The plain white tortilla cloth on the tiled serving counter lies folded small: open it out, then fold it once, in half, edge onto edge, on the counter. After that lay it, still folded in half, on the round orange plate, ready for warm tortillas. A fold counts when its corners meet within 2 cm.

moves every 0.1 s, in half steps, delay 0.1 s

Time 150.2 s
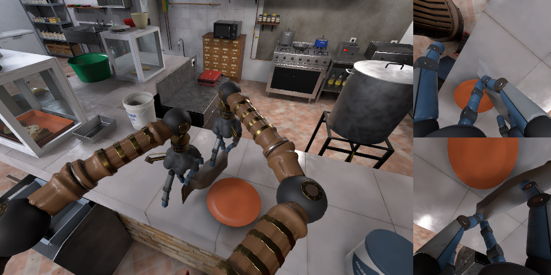C540 R521647402500600499415500553000t500489682i615500677m498507682r384500677e556597305 L479647357500600500415500553000t500510682i616500677m500493682r384500677e401593287

R500500497501500499500
hold
L501500493
L499500493
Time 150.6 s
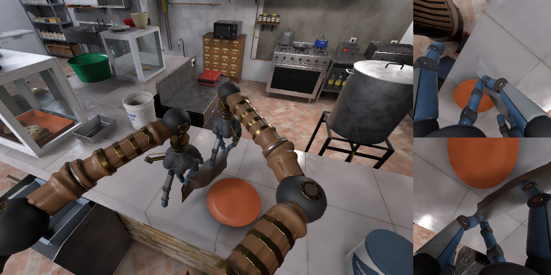C540 R522647402500600500415500553000t500490682i615500677m498507682r384500677e556597305 L479647357500600500415500553000t500510682i616500677m500493682r384500677e401593287

hold
hold
L497498494
L499498493
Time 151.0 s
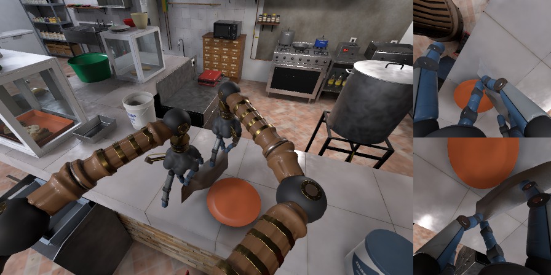C540 R521647402500600500415500553000t500490682i615500677m497507682r384500677e556597305 L479647356500600500415500553000t500510682i616500677m500493682r384500677e401593288

hold
hold
hold
hold
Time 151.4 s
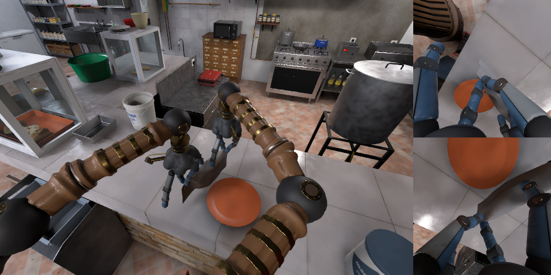C540 R521647402500600500415500553000t500490682i615500677m497507683r384500677e556597305 L479647356500600500415500553000t500510682i616500677m500493682r384500677e401593288

hold
hold
hold
hold
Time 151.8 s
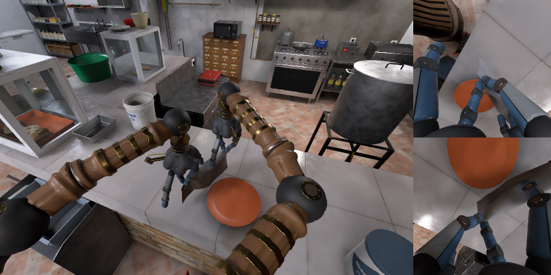C540 R521647402500600500415500553000t500490682i615500677m498508683r384500677e556597305 L479647356500600500415500553000t500510682i616500677m500493682r384500677e401593288

hold
hold
hold
hold
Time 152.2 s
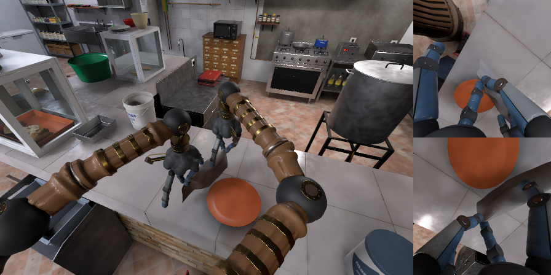C540 R521647402500600500415500553000t500490682i615500677m498508683r384500677e556597305 L479647356500600500415500553000t500510682i616500677m500493682r384500677e401593288

hold
hold
hold
hold
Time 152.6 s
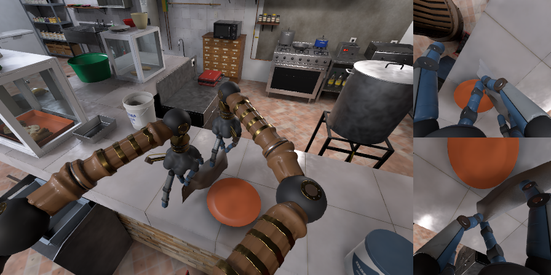C540 R521647402500600500415500553000t500490681i615500677m498508683r384500677e556597305 L479647356500600500415500553000t500510682i616500677m500493682r384500677e401593288

hold
hold
hold
hold
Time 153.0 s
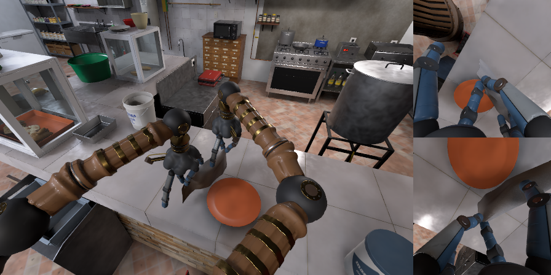C540 R521647402500600500415500553000t500490681i615500677m498508683r384500677e556597305 L479647356500600500415500553000t500510682i616500677m500493682r384500677e401593288

hold
hold
hold
hold
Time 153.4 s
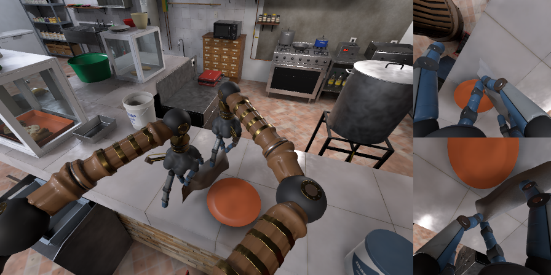C540 R521647402500600500415500553000t500490681i615500677m498508683r384500677e556597305 L479647356500600500415500553000t500510682i616500677m500493682r384500677e401593288

hold
hold
hold
hold
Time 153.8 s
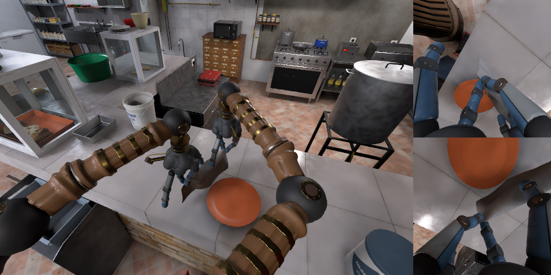C540 R521647402500600500415500553000t500490681i615500677m498508683r384500677e556597305 L479647356500600500415500553000t500510682i616500677m500493682r384500677e401593288

hold
hold
hold
hold
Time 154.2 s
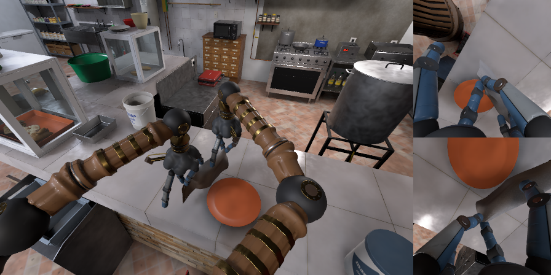C540 R521647402500600500415500553000t500490681i615500677m498508683r384500677e556597305 L479647356500600500415500553000t500510682i616500677m500493682r384500677e401593288

hold
hold
hold
hold
